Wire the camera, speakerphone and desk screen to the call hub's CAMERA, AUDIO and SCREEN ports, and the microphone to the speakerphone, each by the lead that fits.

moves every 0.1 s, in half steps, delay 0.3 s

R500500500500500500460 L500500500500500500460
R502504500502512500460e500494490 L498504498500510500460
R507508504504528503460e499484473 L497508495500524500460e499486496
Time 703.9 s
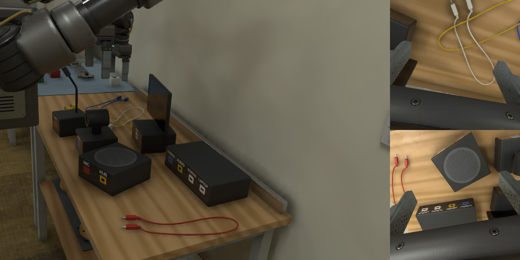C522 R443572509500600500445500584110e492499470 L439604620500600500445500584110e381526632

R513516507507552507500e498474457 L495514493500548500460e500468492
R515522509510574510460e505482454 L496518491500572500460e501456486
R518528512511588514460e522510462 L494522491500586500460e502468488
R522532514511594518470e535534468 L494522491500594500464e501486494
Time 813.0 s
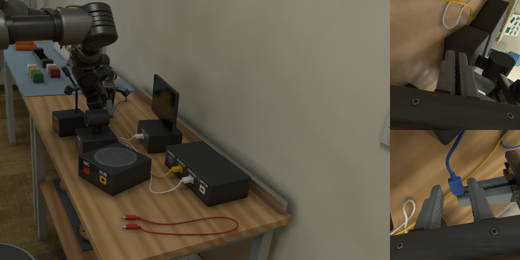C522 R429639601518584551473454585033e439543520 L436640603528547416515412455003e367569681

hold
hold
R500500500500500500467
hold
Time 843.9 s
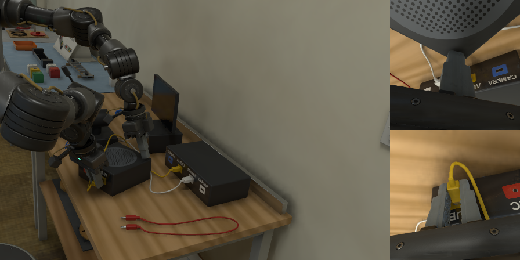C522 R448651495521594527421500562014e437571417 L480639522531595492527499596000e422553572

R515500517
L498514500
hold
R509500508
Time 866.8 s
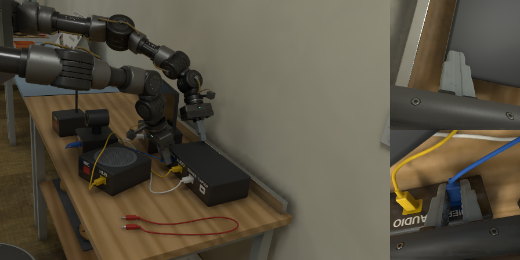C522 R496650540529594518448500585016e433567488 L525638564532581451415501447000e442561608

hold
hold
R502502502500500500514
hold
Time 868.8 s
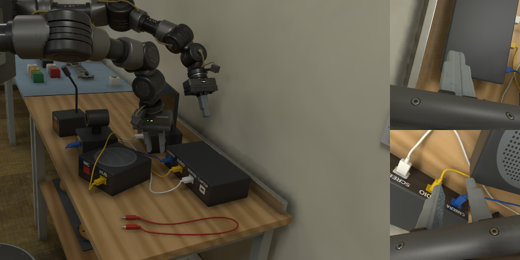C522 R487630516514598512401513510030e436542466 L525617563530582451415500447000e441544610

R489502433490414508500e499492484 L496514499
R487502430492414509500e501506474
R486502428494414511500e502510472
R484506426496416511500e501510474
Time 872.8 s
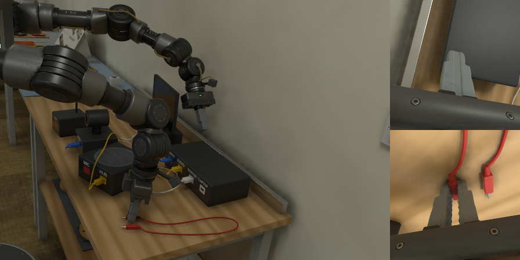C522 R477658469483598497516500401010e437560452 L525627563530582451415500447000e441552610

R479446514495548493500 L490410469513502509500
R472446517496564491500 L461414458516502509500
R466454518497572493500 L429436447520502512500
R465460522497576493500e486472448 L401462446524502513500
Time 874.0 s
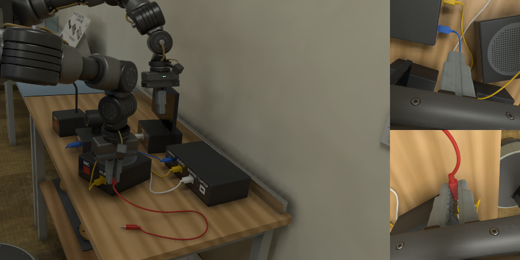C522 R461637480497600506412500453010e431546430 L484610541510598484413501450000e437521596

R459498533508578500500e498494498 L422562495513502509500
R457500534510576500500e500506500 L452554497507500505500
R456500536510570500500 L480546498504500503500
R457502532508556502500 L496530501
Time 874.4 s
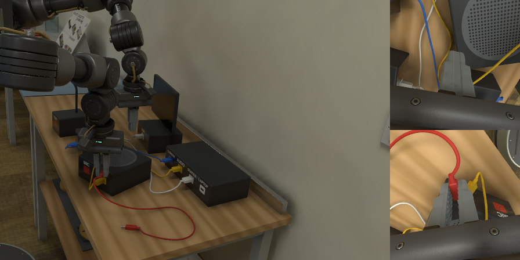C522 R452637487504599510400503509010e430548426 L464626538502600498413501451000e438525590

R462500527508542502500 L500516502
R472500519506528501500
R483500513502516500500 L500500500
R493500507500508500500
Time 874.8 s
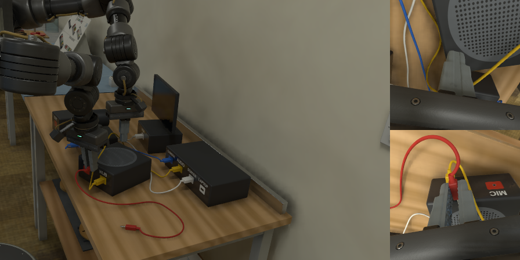C522 R443637494510599513415501553010e430550427 L459634538500600500413500451000e440531587

hold
hold
L500500500
hold
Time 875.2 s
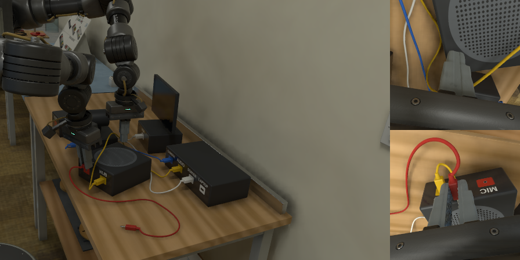C522 R440637496511598514421500562010e431551429 L459634538500600500413500451000e440532587

R498500500
R493502503 L500506500
R489508506 L502514500
R479516512 L500516500
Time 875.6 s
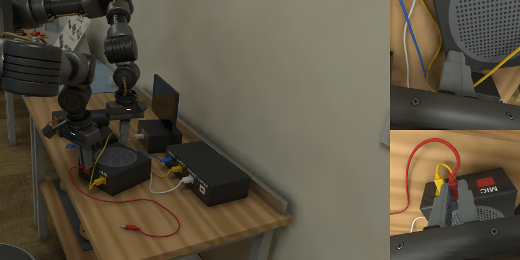C522 R440637496511598514421500562010e431551429 L459634538500600500413500451000e440532587

R470526517 L500514500
R463530521 L500512500
R464532519 L500510500
R474532517 L500510500
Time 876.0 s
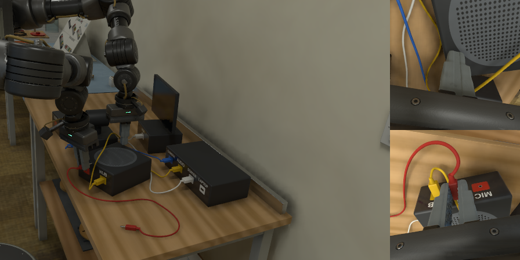C522 R437640498511598514421500562010e432553430 L460637538500600500413500451000e441533587

R485532513 L500508500
R495524507 L500508500
R499518504 L500506500
R503508505 L500506500
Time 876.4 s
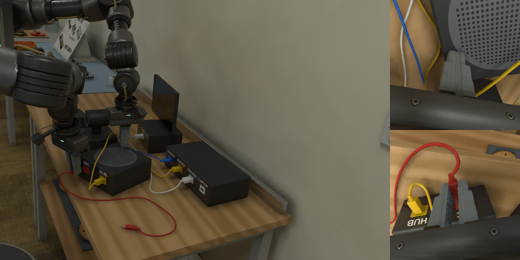C522 R431647502511598513421500562010e433559436 L460639538500600500413500451000e441535586

R507502507 L498508498
R508498510
R509498508 L500510500
R507498505e503492507
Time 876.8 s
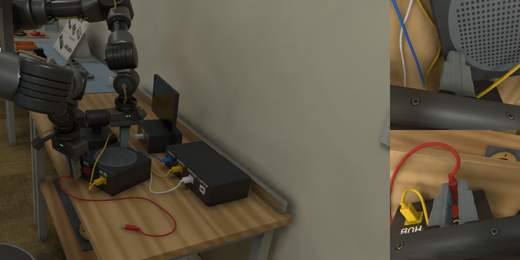C522 R431650503511598514421500562010e433562437 L460640538500600500413500451000e441536586

R505500505e503492507 Le499502496
R505502505
R505502505
R504502503
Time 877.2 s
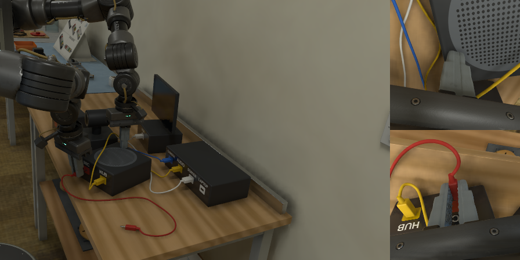C522 R432649505511598514421500562010e434562439 L460640538500600500413500451000e441536586

R502504502
R505502505
R507500507
hold
hold
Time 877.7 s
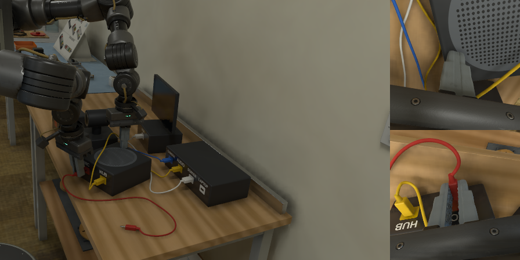C522 R433650505511598514421500562010e434561440 L460640538500600500413500451000e441535586

hold
hold
R507502507
R512502513
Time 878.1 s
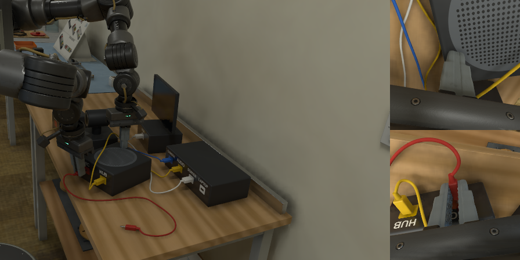C522 R433650506511598513421500562010e434561441 L460640538500600500413500451000e441535586

R513502515
R513502515
R513502515
hold
R505502505
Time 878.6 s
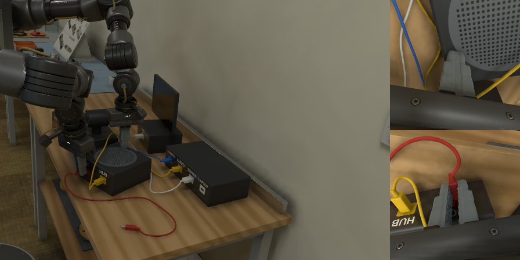C522 R434649507511599513421500562010e435561442 L460640538501600500413501451000e441535586

R504502503
R502502500
R500502500502500500500
hold
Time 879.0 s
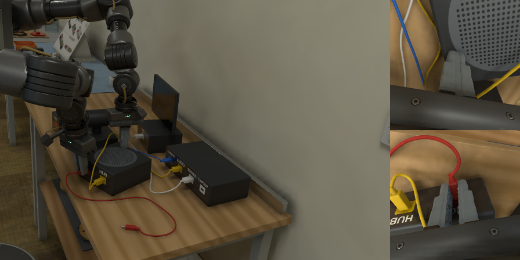C522 R434649508511599513421500562010e435561443 L460640538501600500413501451000e441535586

hold
R502500500500500500515
R502500500500500500514
hold
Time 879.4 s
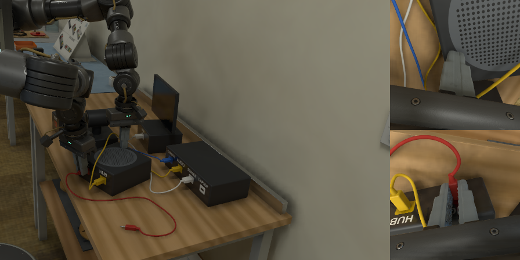C522 R434650508511598514421500562010e435562442 L460640538500600500413500451000e441535586

hold
hold
hold
R500490498 L500500498
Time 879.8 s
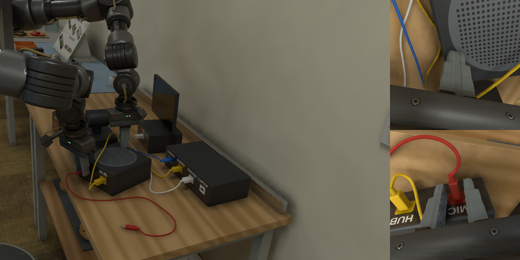C522 R434649508511598514421500562024e435562442 L460640538500600500413500451000e441535586

R499470496 L500486498
R503448486498488502500 L498456498
R512432470494470501500 L498422502
R527438454492450500500 L496404501
R544460441491432502500e483456452 L496400499
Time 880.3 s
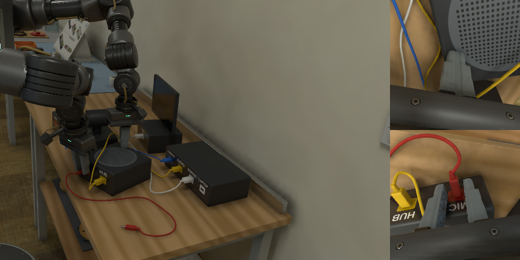C522 R435647507511598514421500562024e435559441 L460639538500600500413500451000e441535586

R556484436491422504500e484470456 L497442495
R559494438493418505500e488478469 L503516496
R559496440495416505500e491480482 L506560499
R559496440497414505500e494478491 L506558501
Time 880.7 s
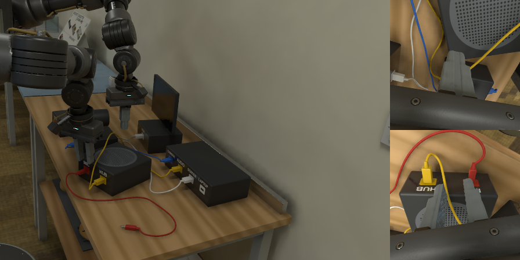C522 R440635499506599512405502532024e432549433 L459621538501600500413501451000e437522589

R555496439499412504500e496478499 L504532501
R552498441501412504500e500478510
R550500441503414507500
R554502441505414507500
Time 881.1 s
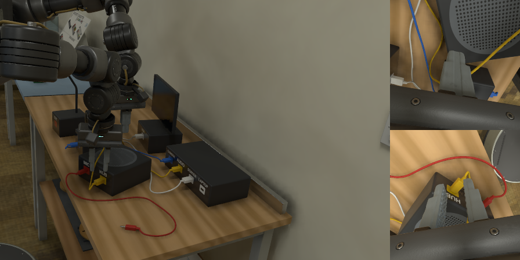C522 R452634486495600509404498472024e430544428 L460627538500600500413500451000e438526587

R559506440505416507500
R563506437507418507500
R561506441509430508500
R556508444507444505500
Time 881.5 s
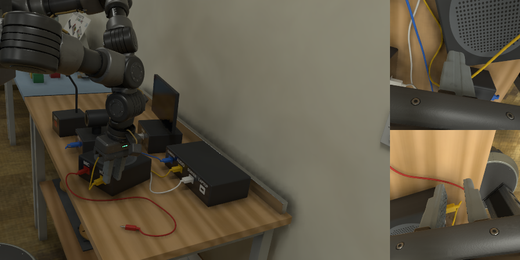C522 R463634473486599505439495421024e431540432 L460628538500600500413500451000e439528587

R543516456505460503500
R527526475502476500500
R510526490500490500500
hold
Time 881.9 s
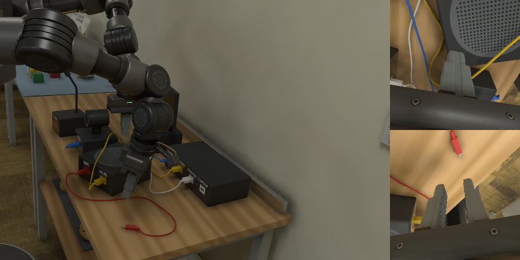C522 R476635460478598502486499401024e434542444 L460628538500600500413500451000e439528587

R500502500
hold
hold
hold
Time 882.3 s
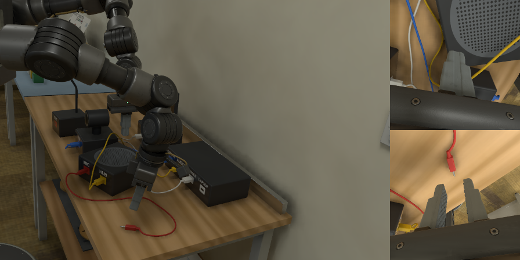C522 R480639457477597501497500400024e436546449 L460628538500600500413500451000e439528587

R500508502e501518504
R499518504e503528505
R501532504500502500500e504536509
R501542504
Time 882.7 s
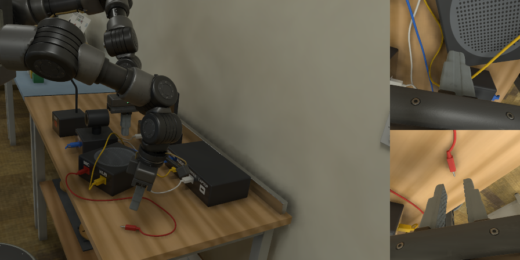C522 R480639457478598501496500400024e436546449 L460628538500600500413500451000e439528587

R498546502500502500500 L500500500
R494550501
R492548500
R494540501
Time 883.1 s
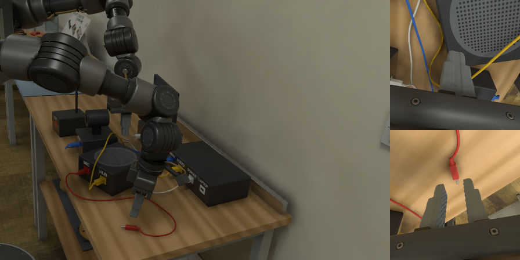C522 R480647458478597501496500400024e436553451 L460628538500600500413500451000e439527587

R496528501
R496518501
R498508502
R500502500
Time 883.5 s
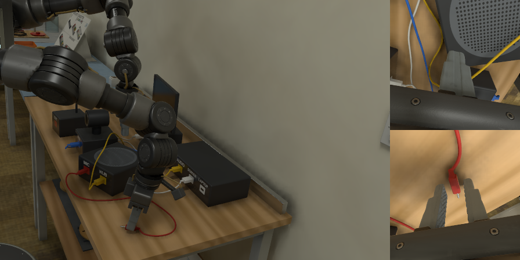C522 R478656458477597501495500400024e436560451 L460629538500600500413500451000e439527587

hold
R500500500
R500500500500500500476
hold
R502500502
hold
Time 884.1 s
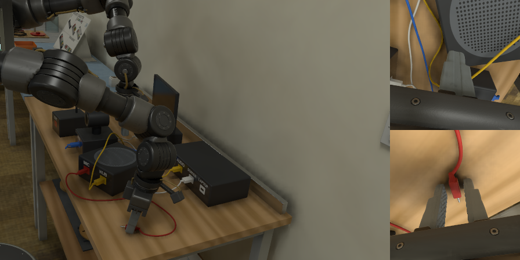C522 R478658458478597501495500400024e436562451 L460629538500600500413500451000e439527587

hold
hold
hold
hold
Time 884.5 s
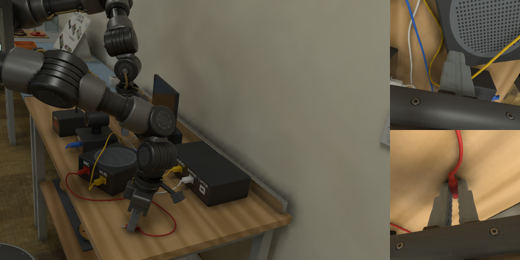C522 R478658458478597501495500400010e436562452 L460629538500600500413500451000e439527587

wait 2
R490484498 L500484502
R476466495 L500466502
R457436489 L498440500
R441416488 L494424499
R447408491 L496418499
R460420496 L496430501e477450504
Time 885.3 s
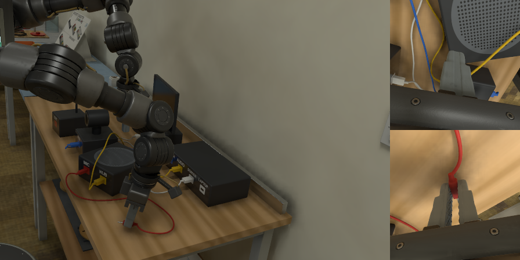C522 R475653458478597501495500400010e436558447 L460624538500600500413500451000e438525588

R480440498 L499450504
R493460496 L502470502
R500480498 L504486501
hold
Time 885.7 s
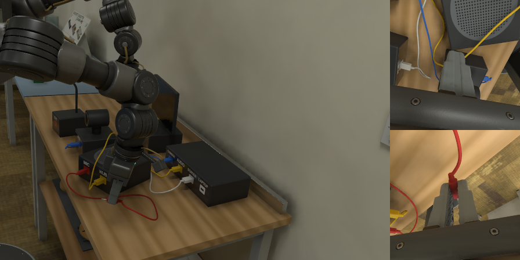C522 R466636456478598501495500400010e431543431 L459608538501600500413501451000e434515589

hold
hold
hold
B493500507
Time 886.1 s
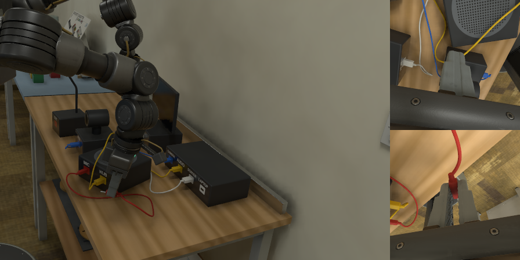C522 R465632456478597501495500400010e430539430 L460606538500600500413500451000e432512590

B480500518
B466499532
L487494506 B455498543
R491492506 B445497552
B439497555
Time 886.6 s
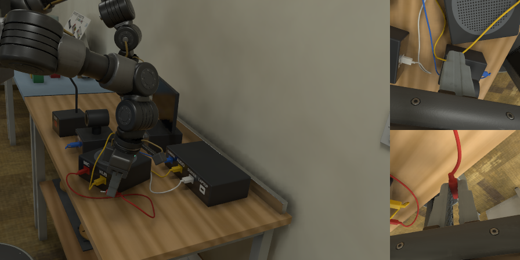C522 R464633458477597501497500400010e428540432 L457606541500600501414500449000e427512592

B438497556
B440497555
L502500498 B446497551
B454498543
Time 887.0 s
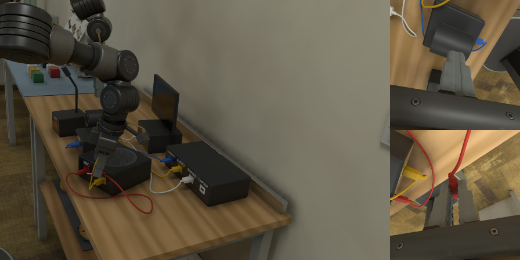C522 R450632480478597497512500401010e419540448 L430605560500600500422500437000e395512605

B464499532
R502502498 L505502497 B478499518
hold
R507506495
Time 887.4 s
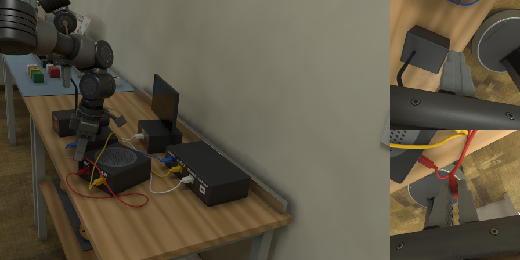C522 R432632498479597494527500404010e407540462 L400605574500600500432500426000e359512614

hold
hold
hold
hold
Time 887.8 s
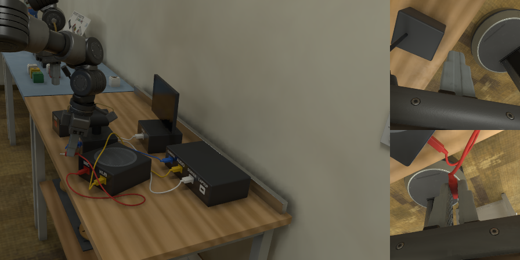C522 R428632500479597493530500405010e404540464 L394605576500600500435501424000e351512615

hold
hold
R498482502500502500500 L487498506496502499500
R491460506498506498500e495468495 L467492514490506498500
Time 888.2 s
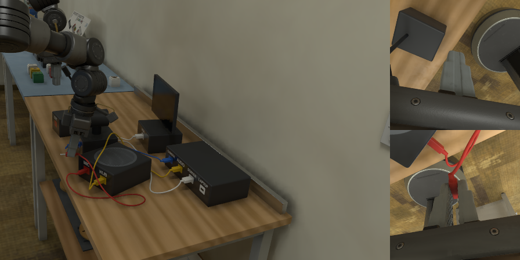C522 R428632501479597493530500405010e404540464 L394605576500600500435500424000e351512615

R473460525497522495500e493464495 L446488528483514495500
R454476546493542493500e495478497 L433490540475520491500
R443494560494556489500e496486501 L434496554466526487500
R441502564494564489500e499494506 L448502567460530484500
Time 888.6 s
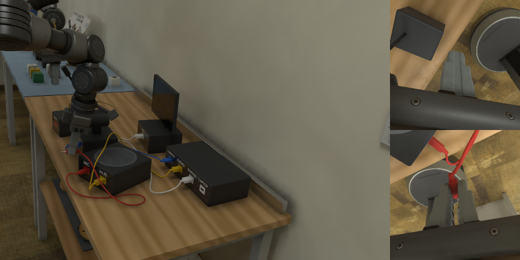C522 R428629501479598494528500404010e403537463 L391605577501600497433498425000e349511620

R442506564494570489500 L474524570459532482500
R450506566496572489500 L501544566459532480500
R457510561498572489500 L522560553460530478500
R460512557498576489500e500508531 L536566544460528474500
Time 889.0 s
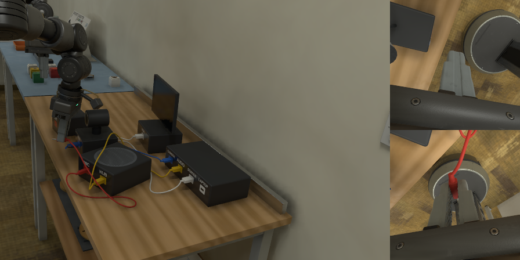C522 R417626512484599496491495401010e403533464 L379604588507596475421490440000e333515648

R462512558500576490500e496498540 L548566528463526472500
R463508562502576490500e497504546 L556562517467522473500
R465508562504576493500e499516545 L551560510476516479500
R470508559504576493500e497518546 L540558506483510484500
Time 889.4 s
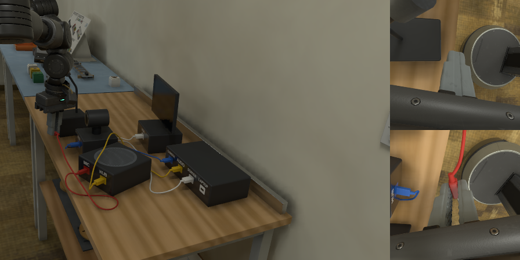C522 R407628525492600500441495419010e403537469 L382615599513583446408490463000e320535667

R472510558505576493500e497522548 L522548500490506490500
R472506560507576493500e492508551 L506532499
R469508563509576494500e486498558 L500514500
R471514564509574494500e484508562 L498506500
